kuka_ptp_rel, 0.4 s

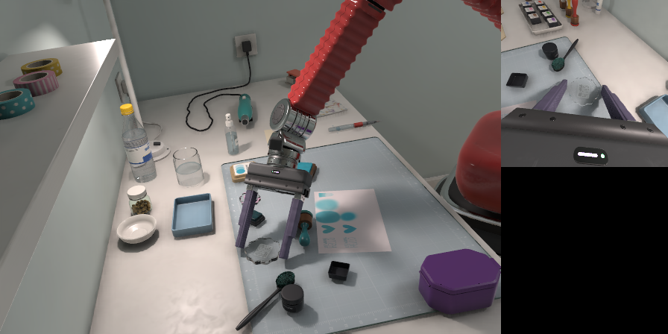R joints -43 47 97 82 38 53, 419 591 22, -12 72 -69, 99 16 0, 85. Camera -9 1098 598, 56 -66 -50, -80 -59 -12

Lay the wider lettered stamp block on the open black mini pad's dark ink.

PTP_REL {A1 -0.03, A2 -0.13, A3 0.06, A4 -0.07, A5 -0.01, A6 0.11}
GRIP(62.0)
